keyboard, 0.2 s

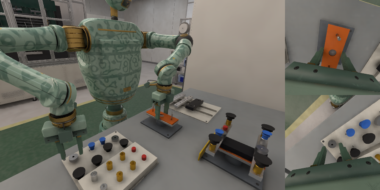R -226 351 345, 1 100 0, 91 0 41, 41. L 99 331 567, 0 100 0, 70 0 72, 55. Base. Camera 393, 1 38 92, 100 -2 0

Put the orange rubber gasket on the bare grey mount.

L> x9
